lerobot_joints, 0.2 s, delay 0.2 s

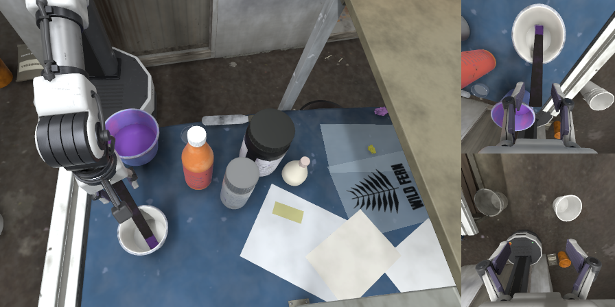R joints 133 0 59 0 -74 0, 680 -248 279, 0 0 -100, 0 -100 0, 96. L joints 113 6 40 -3 -71 21, 740 319 149, 1 1 -100, 44 -90 0, 50. Torso joints 530. Camera 926 480 718, -40 13 -91, 10 99 9
{"right_j1.pos": 133.0, "right_j2.pos": 0.0, "right_j3.pos": 58.6, "right_j4.pos": -0.1, "right_j5.pos": -74.2, "right_j6.pos": 0.1, "right_grip.pos": 100, "left_j1.pos": 112.8, "left_j2.pos": 6.2, "left_j3.pos": 40.5, "left_j4.pos": -2.9, "left_j5.pos": -71.1, "left_j6.pos": 21.2, "left_grip.pos": 52, "t1.pos": 530.0}

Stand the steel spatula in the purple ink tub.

{"right_j1.pos": 133.2, "right_j2.pos": 0.0, "right_j3.pos": 58.9, "right_j4.pos": 0.0, "right_j5.pos": -74.1, "right_j6.pos": 0.1, "right_grip.pos": 100, "left_j1.pos": 121.3, "left_j2.pos": 7.9, "left_j3.pos": 49.8, "left_j4.pos": -4.7, "left_j5.pos": -70.2, "left_j6.pos": 23.2, "left_grip.pos": 52, "t1.pos": 530.1}
